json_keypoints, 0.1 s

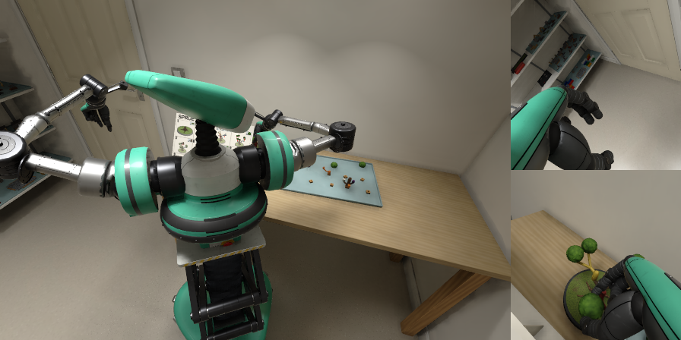R 522 -287 145, 8 36 -93, 97 -23 0, 19, tips 15 22 124, 15 68 125, 7 45 65, -10 42 58, -22 41 53. L 475 368 331, 0 1 -100, -85 -53 0, 45, tips 15 -16 124, 24 -76 125, 6 -77 125, -10 -40 66, -21 -39 59. Base. Camera -538 44 835, 74 -24 -63, -28 -96 3
{"right": {"points": [512.4, -330.4, 255.9, 503.3, -282.1, 144.7, 541.4, -291.1, 144.6], "thumb": [15.3, 22.1, 124.4], "index": [15.1, 67.9, 125.4], "middle": [6.7, 44.6, 65.2], "ring": [-9.7, 42.3, 58.3], "little": [-21.7, 40.6, 53.1]}, "left": {"points": [475.0, 367.5, 451.2, 447.2, 350.8, 331.2, 502.7, 385.5, 331.3], "thumb": [15.3, -16.4, 124.1], "index": [23.8, -76.4, 125.0], "middle": [6.3, -77.0, 125.2], "ring": [-10.2, -40.3, 66.0], "little": [-21.2, -38.7, 59.3]}, "base": [0.0, 0.0, 0.000]}

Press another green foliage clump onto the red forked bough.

{"right": {"points": [512.4, -330.9, 255.8, 511.1, -284.3, 144.5, 534.2, -289.8, 144.5], "thumb": [15.5, 28.8, 123.3], "index": [15.9, 61.6, 124.2], "middle": [6.7, 43.7, 66.2], "ring": [-9.8, 42.3, 58.8], "little": [-21.4, 40.5, 53.2]}, "left": {"points": [475.2, 367.9, 450.9, 447.4, 351.1, 330.9, 502.9, 385.9, 331.0], "thumb": [15.3, -15.9, 123.8], "index": [23.8, -76.1, 125.0], "ring": [-10.2, -40.3, 66.1], "little": [-20.9, -38.8, 59.3]}}
